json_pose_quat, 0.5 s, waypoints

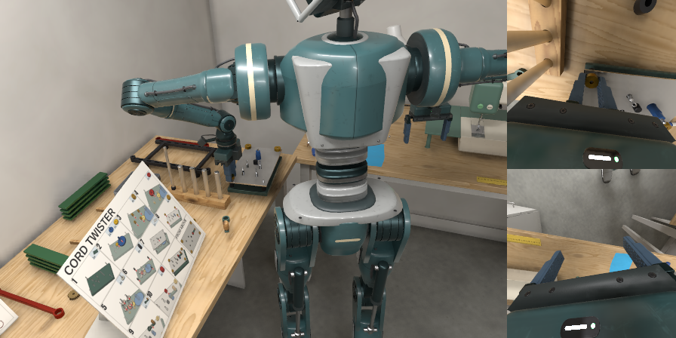R 273 -332 166, 0 0 -100, 0 100 0, 110. L 290 312 65, 0 0 -100, 91 -40 0, 23. Base. Camera -903 210 869, 84 2 -55, -3 -100 -7
{"right": {"position": [0.273, -0.332, 0.166], "rotation": [0.000, 0.000, 1.000, 0.001], "gripper": 0.110}, "left": {"position": [0.290, 0.312, 0.065], "rotation": [0.001, 0.838, 0.546, -0.001], "gripper": 0.023}, "base": [0.000, 0.000, 0.000]}

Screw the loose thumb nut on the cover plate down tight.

{"left": {"position": [0.290, 0.313, 0.066], "rotation": [0.001, 0.998, 0.062, 0.000], "gripper": 0.019}}
